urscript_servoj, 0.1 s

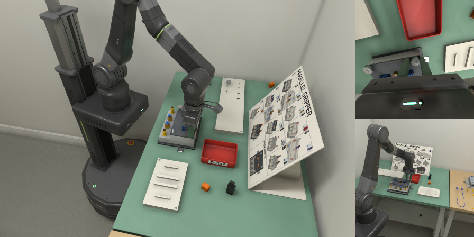R joints 5 34 91 0 56 168, 519 -105 77, -1 0 -100, 13 -99 0, 29. Torso joints 430. Base. Camera 773 -735 774, -33 65 -68, 90 45 -1
servoj([0.0841, 0.5893, 1.5814, -0.0057, 0.9749, 2.9285])
rq_move(189)
set_torso([0.430])
set_base([0.000, 0.000, 0.0000])

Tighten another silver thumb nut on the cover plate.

servoj([0.0860, 0.5901, 1.5818, -0.0031, 0.9699, 2.7475])
set_base([0.000, 0.000, -0.0004])
